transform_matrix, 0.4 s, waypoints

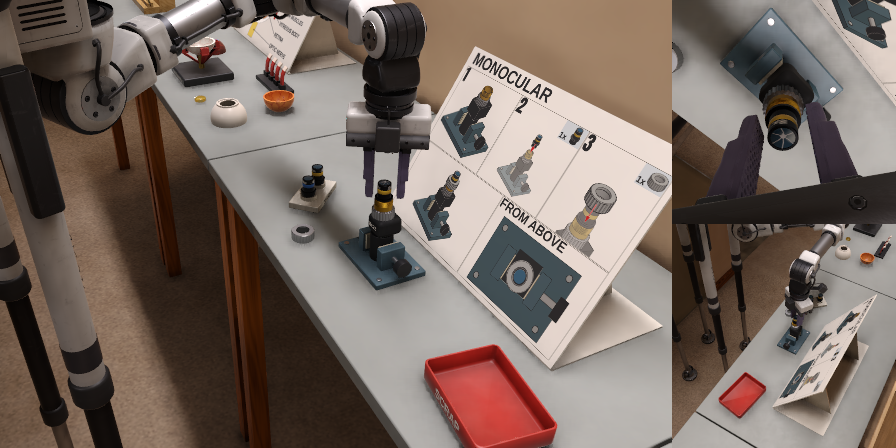R 532 -318 128, 0 0 -100, 70 -72 0, 33. Base. Camera -81 -909 613, 56 63 -54, 75 -66 1
matrix: 0.719 0.695 -0.003 0.532 0.695 -0.719 -0.001 -0.318 -0.003 -0.001 -1.000 0.128; gripper: 0.033
base: 0.000 0.000 0.000

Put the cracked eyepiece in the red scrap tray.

matrix: 0.719 0.695 -0.003 0.532 0.695 -0.719 -0.001 -0.318 -0.003 -0.001 -1.000 0.129; gripper: 0.000
